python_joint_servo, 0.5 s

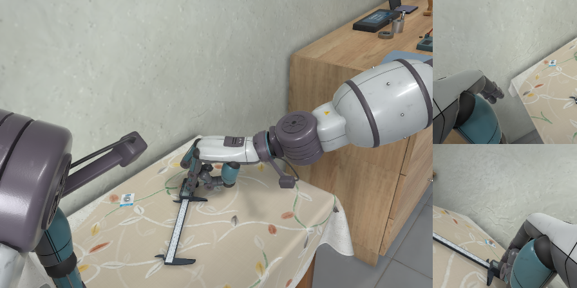R joints -67 116 78 108 -21 -13 102, 815 -214 750, 48 31 -82, 69 45 57, 0, tips 30 55 100, 26 60 154, 9 55 93. L joints 85 32 -33 128 37 -115 50, 679 127 915, 0 0 -100, -100 0 0, 119, tips 21 14 152, 30 -130 154, 6 -130 154. Torso joints 280. Camera 340 172 1261, 59 -58 -56, -73 -67 -8
right.servo_j([-1.161, 2.023, 1.363, 1.879, -0.359, -0.227, 1.779])
right.gripper.move(0.000)
right.move_thumb(0.030, 0.055, 0.100)
right.move_index(0.026, 0.060, 0.154)
right.move_middle(0.009, 0.055, 0.093)
left.servo_j([1.489, 0.555, -0.578, 2.226, 0.648, -2.009, 0.865])
left.gripper.move(0.119)
left.move_thumb(0.021, 0.014, 0.152)
left.move_index(0.030, -0.130, 0.154)
left.move_middle(0.006, -0.130, 0.154)
torso.move(0.280)

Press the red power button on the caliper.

right.servo_j([-1.084, 2.027, 1.300, 1.856, -0.388, -0.203, 1.843])
right.move_index(0.026, 0.058, 0.153)
left.servo_j([1.493, 0.554, -0.577, 2.225, 0.649, -2.011, 0.865])
torso.move(0.279)
